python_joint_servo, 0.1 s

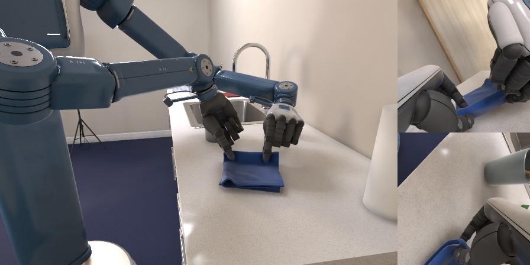R joints 58 -7 -89 81 42 -70 -42, 606 311 949, 63 -17 -76, -39 77 -50, 0, tips 21 51 176, 23 80 177, 9 63 92, -14 59 82, -31 58 75. L joints 24 45 -24 70 119 -70 -79, 704 360 950, 3 -53 -85, -39 77 -50, 0, tips 23 -53 176, 23 -82 178, 10 -63 92, -14 -60 82, -31 -58 75. Torso joints 575. Camera 975 -322 1282, -58 75 -33, 80 60 -3
right.servo_j([1.016, -0.114, -1.558, 1.422, 0.730, -1.214, -0.739])
right.gripper.move(0.000)
right.move_thumb(0.021, 0.051, 0.176)
right.move_index(0.023, 0.080, 0.177)
right.move_middle(0.009, 0.063, 0.092)
right.move_ring(-0.014, 0.059, 0.082)
right.move_little(-0.031, 0.058, 0.075)
left.servo_j([0.413, 0.789, -0.424, 1.221, 2.079, -1.230, -1.384])
left.gripper.move(0.000)
left.move_thumb(0.023, -0.053, 0.176)
left.move_index(0.023, -0.082, 0.178)
left.move_middle(0.010, -0.063, 0.092)
left.move_ring(-0.014, -0.060, 0.082)
left.move_little(-0.031, -0.058, 0.075)
torso.move(0.575)

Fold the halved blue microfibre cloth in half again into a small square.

right.servo_j([1.015, -0.118, -1.559, 1.420, 0.727, -1.215, -0.736])
right.gripper.move(0.008)
right.move_thumb(0.021, 0.044, 0.176)
right.move_index(0.021, 0.090, 0.178)
right.move_middle(0.009, 0.062, 0.104)
right.move_ring(-0.015, 0.057, 0.092)
right.move_little(-0.031, 0.056, 0.081)
left.servo_j([0.412, 0.790, -0.422, 1.217, 2.080, -1.234, -1.389])
left.gripper.move(0.008)
left.move_thumb(0.021, -0.044, 0.177)
left.move_index(0.022, -0.089, 0.179)
left.move_middle(0.009, -0.061, 0.104)
left.move_ring(-0.014, -0.057, 0.092)
left.move_little(-0.030, -0.056, 0.083)
